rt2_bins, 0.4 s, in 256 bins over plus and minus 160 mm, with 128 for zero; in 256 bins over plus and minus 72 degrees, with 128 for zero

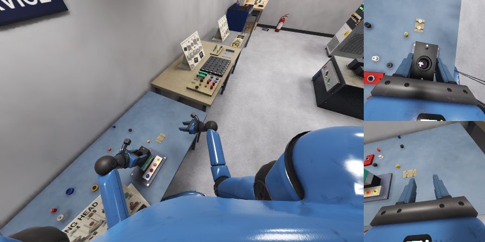R 570 -139 933, 56 62 -54, 74 -67 0, 44. L 411 153 974, 43 -39 -82, -67 -74 0, 56. Base. Camera 102 -17 1646, 58 -14 -80, -24 -97 0

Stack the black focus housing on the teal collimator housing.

0 128 128 128 128 128 128 135 128 128 117 128 128 129 63 128 128 128
